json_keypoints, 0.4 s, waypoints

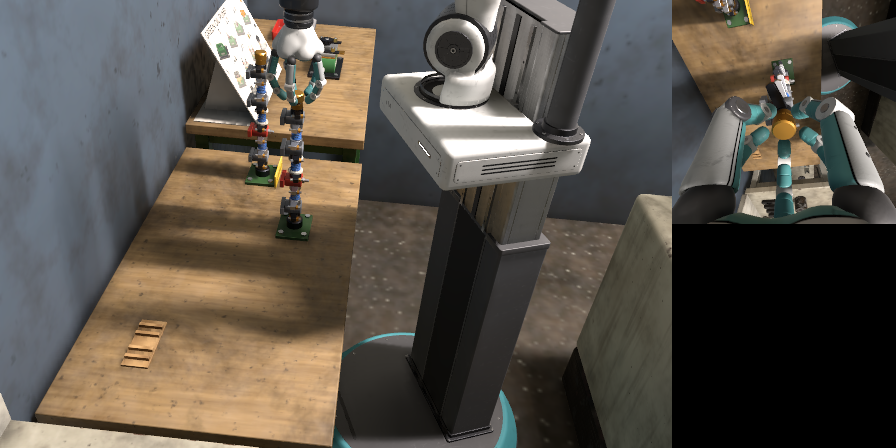R 317 -197 361, 0 0 -100, -10 99 0, 40, tips 0 -28 147, 27 -9 146, 17 23 146, -16 22 147, -26 -9 147. Base. Camera 618 1004 937, -26 -76 -60, -96 28 6
{"arm": {"points": [317.5, -196.9, 480.9, 320.4, -226.3, 360.8, 314.2, -166.8, 361.0], "thumb": [0.0, -28.1, 147.0], "index": [26.6, -8.9, 146.4], "middle": [16.8, 22.6, 146.3], "ring": [-15.9, 22.4, 146.8], "little": [-26.3, -8.7, 146.8]}, "base": [0.0, 0.0, 0.000]}

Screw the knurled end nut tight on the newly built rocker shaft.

{"arm": {"points": [317.1, -196.5, 481.0, 332.7, -216.0, 361.1, 302.2, -177.6, 360.9], "thumb": [0.0, -22.1, 147.0], "index": [22.6, -6.9, 146.4], "middle": [13.8, 19.6, 146.3], "ring": [-12.9, 17.4, 146.8], "little": [-21.3, -6.7, 146.8]}}
